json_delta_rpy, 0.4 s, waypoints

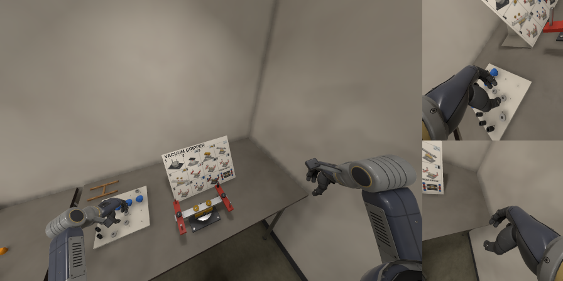R 393 -391 369, 0 0 -100, 92 -39 0, 44, tips 15 18 124, 24 76 125, 6 76 125, -10 40 66, -22 39 59. L 447 389 133, 1 -1 -100, -99 17 -1, 29, tips 15 -25 124, 24 -69 126, 7 -69 125, -10 -40 66, -21 -39 59. Base. Camera 119 -6 804, 79 -5 -61, -7 -100 0

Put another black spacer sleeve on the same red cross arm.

{"right": {"position": {"x": -0.1, "y": 0.7, "z": 0.3}, "thumb": {"thumb_x": 0.1, "thumb_y": 0.0, "thumb_z": 0.0}, "index": {"index_x": 0.0, "index_y": 0.1, "index_z": 0.0}, "middle": {"middle_x": 0.0, "middle_y": 0.6, "middle_z": -0.5}, "ring": {"ring_x": -0.1, "ring_y": 0.1, "ring_z": 0.0}, "little": {"little_x": 0.3, "little_y": 0.0, "little_z": 0.0}}, "left": {"position": {"x": -38.1, "y": 120.9, "z": -52.0}, "rotation": {"roll": 0.3, "pitch": 0.9, "yaw": -0.1}, "thumb": {"thumb_x": 0.1, "thumb_y": 0.1, "thumb_z": 0.0}, "index": {"index_x": 0.0, "index_y": 0.7, "index_z": 0.0}, "middle": {"middle_x": 0.0, "middle_y": -0.1, "middle_z": 0.0}, "ring": {"ring_x": -0.1, "ring_y": 0.0, "ring_z": -0.2}, "little": {"little_x": 0.4, "little_y": 0.0, "little_z": -0.4}}}
